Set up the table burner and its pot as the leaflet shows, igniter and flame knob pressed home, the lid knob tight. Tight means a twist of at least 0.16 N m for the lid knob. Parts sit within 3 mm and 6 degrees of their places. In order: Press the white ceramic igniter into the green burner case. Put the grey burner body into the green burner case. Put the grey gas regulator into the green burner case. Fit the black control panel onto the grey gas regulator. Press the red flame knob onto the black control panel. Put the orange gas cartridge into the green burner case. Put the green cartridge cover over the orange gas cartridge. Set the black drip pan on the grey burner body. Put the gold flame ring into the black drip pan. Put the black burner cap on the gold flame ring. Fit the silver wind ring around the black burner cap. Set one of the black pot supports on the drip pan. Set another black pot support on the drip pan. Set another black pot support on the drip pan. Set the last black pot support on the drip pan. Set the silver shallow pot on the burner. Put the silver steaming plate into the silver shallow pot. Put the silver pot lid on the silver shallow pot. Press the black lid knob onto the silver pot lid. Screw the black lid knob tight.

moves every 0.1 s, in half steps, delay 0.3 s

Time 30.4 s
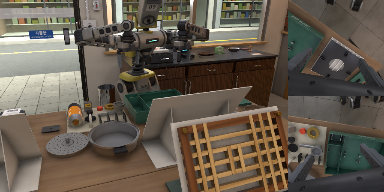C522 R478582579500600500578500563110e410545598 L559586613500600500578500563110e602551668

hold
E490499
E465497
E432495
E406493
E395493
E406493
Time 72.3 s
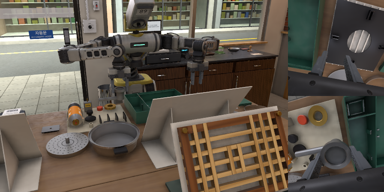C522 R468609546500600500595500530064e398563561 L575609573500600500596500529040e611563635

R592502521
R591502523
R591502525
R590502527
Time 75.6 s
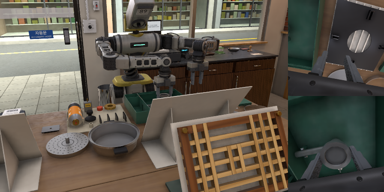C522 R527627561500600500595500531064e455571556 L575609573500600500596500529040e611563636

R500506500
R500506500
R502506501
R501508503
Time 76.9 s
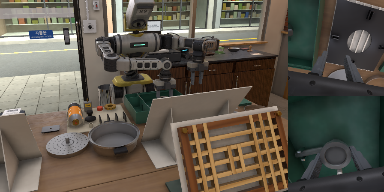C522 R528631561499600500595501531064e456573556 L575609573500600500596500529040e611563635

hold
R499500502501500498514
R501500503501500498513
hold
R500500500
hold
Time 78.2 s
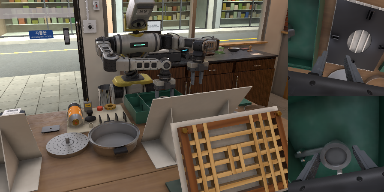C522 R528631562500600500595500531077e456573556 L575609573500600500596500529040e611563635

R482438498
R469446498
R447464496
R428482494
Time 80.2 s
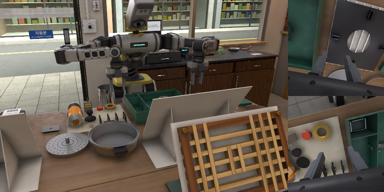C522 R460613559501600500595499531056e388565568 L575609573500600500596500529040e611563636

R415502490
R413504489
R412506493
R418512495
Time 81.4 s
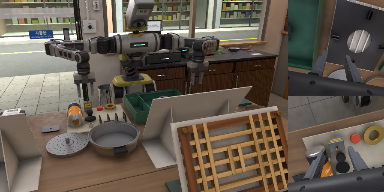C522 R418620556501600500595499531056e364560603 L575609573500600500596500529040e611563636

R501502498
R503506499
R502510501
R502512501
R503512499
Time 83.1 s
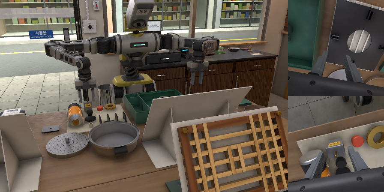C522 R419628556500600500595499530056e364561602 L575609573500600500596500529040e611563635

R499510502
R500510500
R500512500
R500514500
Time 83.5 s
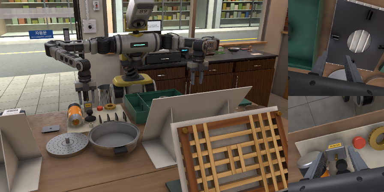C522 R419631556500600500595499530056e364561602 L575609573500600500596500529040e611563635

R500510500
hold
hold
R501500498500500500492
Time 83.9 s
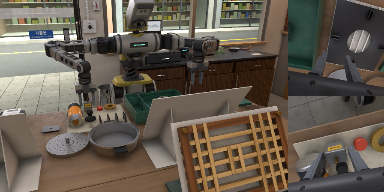C522 R419634556500600500595500530056e364562601 L575609573500600500596500529040e611563636

hold
R500500500500500500492
hold
R500500500500500500492
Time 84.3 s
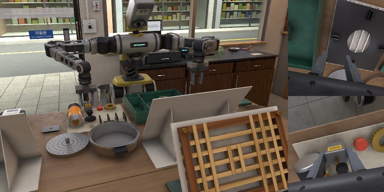C522 R419634556500600500595500530048e364562601 L575609573500600500596500529040e611563635

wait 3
R500486500
R499470502
R499450502
R500434500
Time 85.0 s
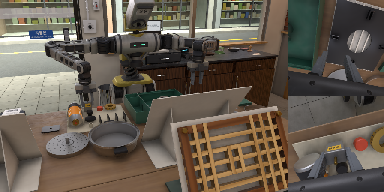C522 R419634556500600500595500530044e364562601 L575609573500600500596500529040e611563635

R502420501
R505418504
R518430508
R537450510
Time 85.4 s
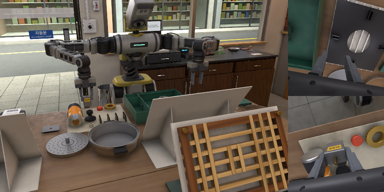C522 R419626556500600500595500530044e364560603 L575609573500600500596500529040e611563635

R556472514
R574488519
R583496522e535502429 Le501500498
R586500521
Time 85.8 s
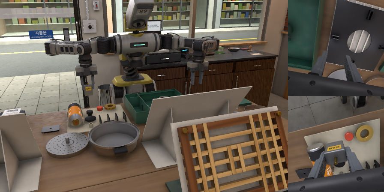C522 R421610558500600500595500530044e365560600 L575609573500600500596500529040e611563635

R587500524
R588502528e563504421
R588500526
R586498526
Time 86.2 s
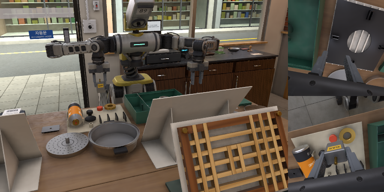C522 R440607562500600500595500530044e372561585 L575609573500600500596500529040e610563635

R584498525
R584502525e590496441
R587502524
R584502519
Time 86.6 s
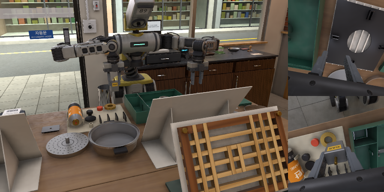C522 R459607568500600500595500530044e388562568 L575609573500600500596500529040e610563635

R557514512
R527528507
R508530501
R503524499
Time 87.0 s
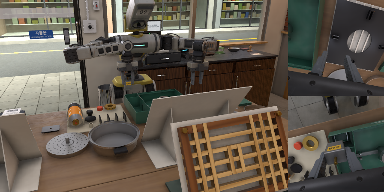C522 R476608573500600500595500530044e408562557 L575609573500600500596500529040e610564635

R499514497
hold
hold
hold
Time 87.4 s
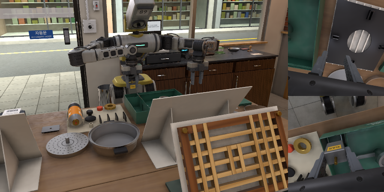C522 R482613574500600500595500530044e412565555 L575609573500600500596500529040e610564635

R499502502
R499506502499498502500
R497510501
R498510499
R496510499
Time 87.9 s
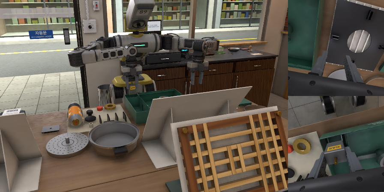C522 R481615573500600500595500530044e411566556 L575609573500600500596500529040e610564635

R498510499
R500510500
R502510501
R502510501
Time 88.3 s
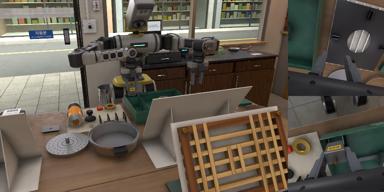C522 R481617573500600500595500530044e411567556 L575609573500600500596500529040e610564635

R502508501
R500508500
R500510500
R500510500
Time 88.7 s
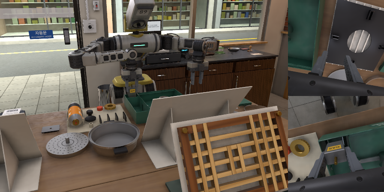C522 R481620573500600500595500530044e411568556 L575609573500600500596500529040e611564635

R500510500
R499510502
R498510499
R500508500
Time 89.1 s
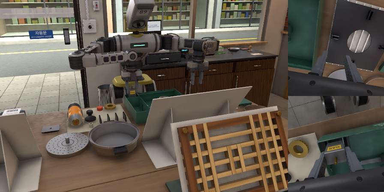C522 R481622573500600500595500530044e411570556 L575609573500600500596500529040e610564635

R500508500
R500510500
R500510500
R500508500
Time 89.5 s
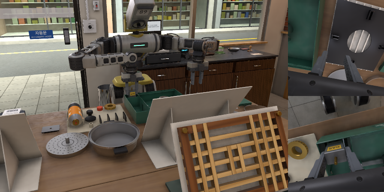C522 R481624573500600500595500531044e411571556 L575609573500600500596500529040e610564635

R500508500
R501510498
R501510498
R500508500
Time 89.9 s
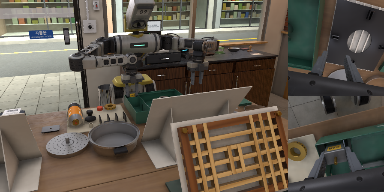C522 R481626573500600500595500531044e411572556 L575609573500600500596500529040e610564635

R500508500
R500510500
R499510502
R499510502
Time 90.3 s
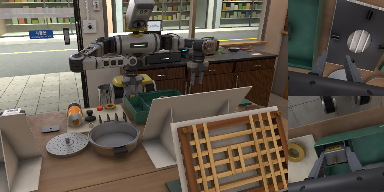C522 R481629573500600500595500531044e411573557 L575609573500600500596500529040e610564635

R499508502500500500500
R499508502
R499508502
R499510502
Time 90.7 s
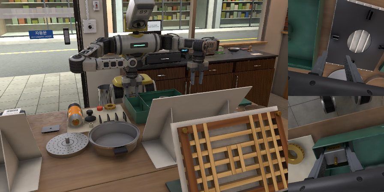C522 R481631573500600500595500530044e411574557 L575609573500600500596500529040e610564635

R499510502
R499510502
R500498500500500500500
hold
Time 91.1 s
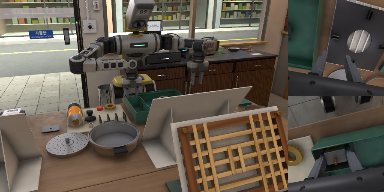C522 R481633573500600499595500530044e411575557 L575609573500600500596500529040e610564635

hold
hold
hold
hold
R500500500500500500514
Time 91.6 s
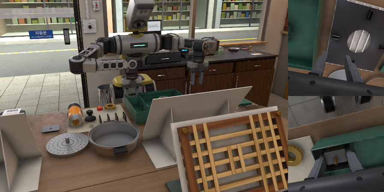C522 R481633573500600499595500530044e411575557 L575609573500600500596500529040e611564635

R500500500500500500508
hold
hold
hold
hold
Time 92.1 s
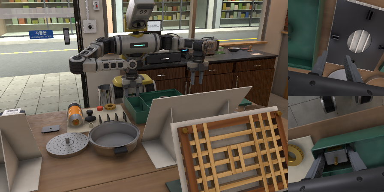C522 R481633573500600499595500530053e411575557 L575609573500600500596500529040e610564635

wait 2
R500486500
R500470500502500501500
R500450500
R496434499
R489430494500502500500
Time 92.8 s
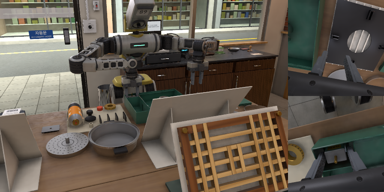C522 R481631573500600499595500530052e411575557 L575609573500600500596500529040e610564635

R481438486500506500500
R463456471502518501500
R446474460502528501500
R435490454500534500500
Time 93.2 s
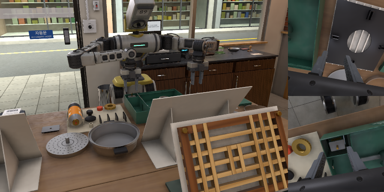C522 R479617572500600500596500529052e410568556 L575609573500600500596500529040e610564635

R432498451500534500500
R428502450500534500500
R426502449499534502525
R426502449499534502500
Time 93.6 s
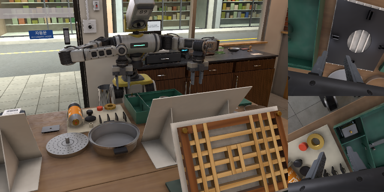C522 R469612565500600500599500511052e398565562 L575609573500600500596500529040e610564635

R429500448500534500500
R427500452500534500500
R426502455499534502500
R427504453499534502500
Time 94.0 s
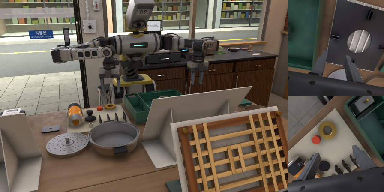C522 R451612552500600501598500482077e384565572 L575609573500600500596500529040e610564635

R426504449499534502500
R426502449499536502500
R428498450498536499500
R430496450498534499500
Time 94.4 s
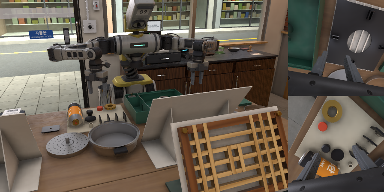C522 R435613542500600501590500457077e376564580 L575609573500600500596500529040e610564635

R430494450499534502500
R429496448499534502500e498492499
R427500445500534500500
R427502447500534500500
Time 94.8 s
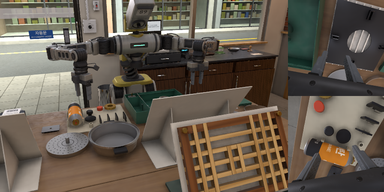C522 R419612531500600500576500435077e373564585 L575609573500600500596500529040e610564635

R426502449499534502500
R425500446497534501500
R427502447497534501500
R437510453499534502500
